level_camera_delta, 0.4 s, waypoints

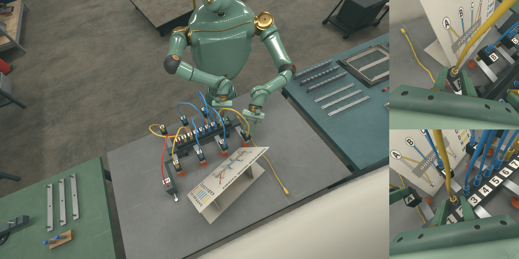R 34 940 566, -8 70 -71, -99 0 12, 30. L 172 939 484, -27 70 -66, -93 0 38, 30. Base. Camera 1087, -11 87 48, 99 13 0

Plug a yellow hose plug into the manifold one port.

R503490510500500500500 L511475531502497499500 B500500500
